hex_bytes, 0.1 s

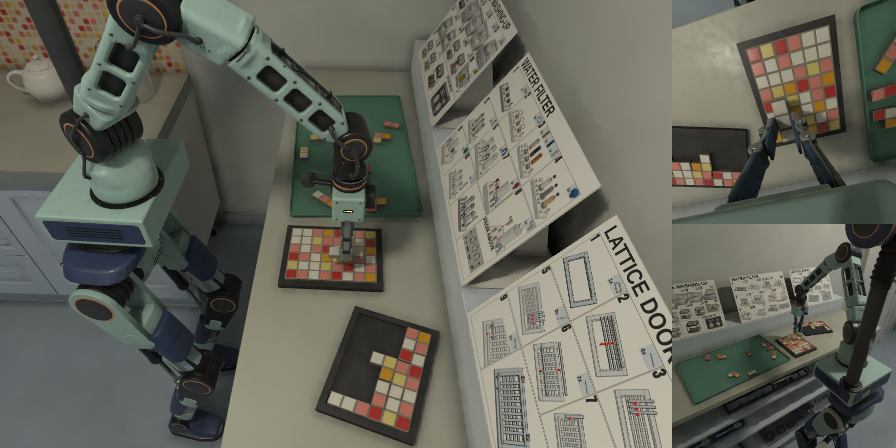R 28 744 639, 0 100 0, 3 0 100, 24. Base. Camera 835, 1 73 69, 100 -1 0

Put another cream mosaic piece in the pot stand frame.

7F76F38087EB80784BDF6800800800
